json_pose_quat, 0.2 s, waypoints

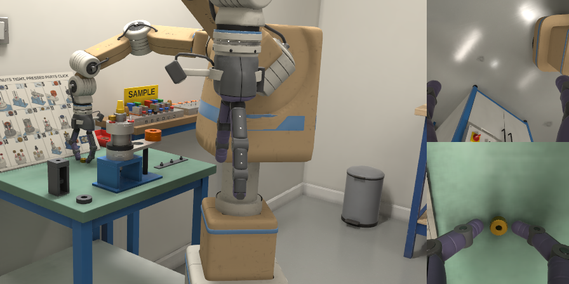R 453 -362 15, 0 0 -100, -73 68 0, 31, tips 0 -24 146, 0 23 146. L 146 616 285, 0 0 -100, 0 -100 0, 126, tips 0 75 146, 0 -74 147. Base. Camera 257 1225 473, -14 -96 -24, -99 13 5
{"right": {"position": [0.453, -0.362, 0.015], "rotation": [0.001, -0.400, 0.916, 0.001], "gripper": 0.031, "thumb": [0.000, -0.024, 0.146], "index": [0.000, 0.023, 0.146]}, "left": {"position": [0.146, 0.616, 0.285], "rotation": [0.001, 1.000, 0.000, -0.001], "gripper": 0.126, "thumb": [0.000, 0.075, 0.146], "index": [0.000, -0.074, 0.147]}, "base": [0.000, 0.000, 0.000]}

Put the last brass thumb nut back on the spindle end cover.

{"right": {"gripper": 0.032, "thumb": [0.000, -0.025, 0.146]}}
